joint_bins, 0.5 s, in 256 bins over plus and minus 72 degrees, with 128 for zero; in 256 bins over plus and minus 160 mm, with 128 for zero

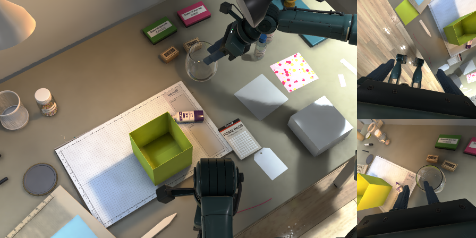R joints 34 89 -42 86 106 -43 -2, 500 -548 888, 64 14 -76, -7 -97 -25, 38. L joints 113 7 -81 80 -69 105 -103, 415 -30 1099, 0 0 -100, 0 -100 0, 110. Torso joints 322. Camera 408 250 2043, 11 -45 -89, -98 -21 -1

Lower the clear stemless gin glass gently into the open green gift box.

134 111 129 115 114 119 129 62 128 128 128 128 128 128 128 255 128
